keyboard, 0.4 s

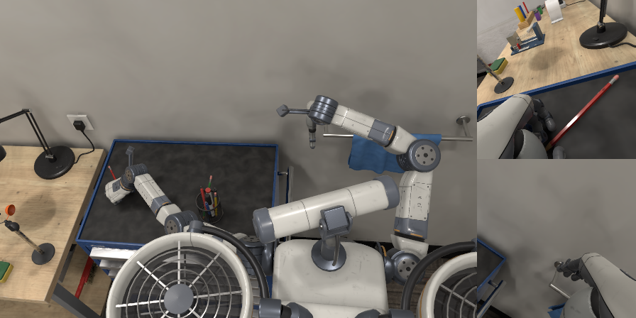R 142 930 796, 0 100 0, 11 0 99, 96, tips 15 -12 123, 21 106 124, 4 106 125, -13 107 122, -28 104 102. L -547 1242 800, -5 97 24, 98 0 19, 13, tips 17 -27 106, 17 -67 108, 6 -44 74, -10 -40 66, -21 -40 60. Camera 1239, -7 80 60, 100 9 0

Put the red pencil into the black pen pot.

L> f5 x1
